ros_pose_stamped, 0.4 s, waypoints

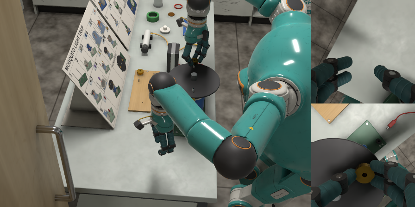R 343 22 231, -1 -1 -100, -42 -91 1, 17, tips 0 -17 145, 12 17 147, -12 17 146. L 352 349 151, 0 0 -100, 68 -74 0, 30, tips 0 24 145, 12 -23 146, -12 -23 146. Base. Camera 102 1163 1140, 23 -68 -69, -95 -32 1
right_pose: {position: {x: 0.3427, y: 0.0223, z: 0.2313}, orientation: {x: 0.977, y: -0.213, z: -0.003, w: 0.005}}
right_gripper: {position: 0.0167}
right_thumb: {thumb_x: 0.0000, thumb_y: -0.0170, thumb_z: 0.1451}
right_index: {index_x: 0.0115, index_y: 0.0170, index_z: 0.1466}
right_middle: {middle_x: -0.0115, middle_y: 0.0167, middle_z: 0.1462}
left_pose: {position: {x: 0.3522, y: 0.3490, z: 0.1510}, orientation: {x: -0.932, y: -0.362, z: 0.000, w: 0.002}}
left_gripper: {position: 0.0295}
left_thumb: {thumb_x: 0.0000, thumb_y: 0.0237, thumb_z: 0.1453}
left_index: {index_x: 0.0115, index_y: -0.0226, index_z: 0.1465}
left_middle: {middle_x: -0.0115, middle_y: -0.0232, middle_z: 0.1462}
base: {forward: 0.0000, left: 0.0000, turn_left: 0.000}

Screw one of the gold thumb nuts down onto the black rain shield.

right_pose: {position: {x: 0.3401, y: 0.0235, z: 0.2233}, orientation: {x: 0.977, y: -0.213, z: -0.005, w: 0.006}}
right_gripper: {position: 0.0016}
right_thumb: {thumb_x: 0.0000, thumb_y: -0.0078, thumb_z: 0.1423}
right_index: {index_x: 0.0115, index_y: 0.0083, index_z: 0.1436}
right_middle: {middle_x: -0.0115, middle_y: 0.0102, middle_z: 0.1443}
left_pose: {position: {x: 0.3521, y: 0.3482, z: 0.1517}, orientation: {x: -0.932, y: -0.362, z: 0.001, w: 0.000}}
left_gripper: {position: 0.0288}
left_thumb: {thumb_x: 0.0000, thumb_y: 0.0236, thumb_z: 0.1452}
left_index: {index_x: 0.0115, index_y: -0.0230, index_z: 0.1464}
left_middle: {middle_x: -0.0115, middle_y: -0.0233, middle_z: 0.1461}
base: {forward: -0.0004, left: -0.0002, turn_left: 0.000}
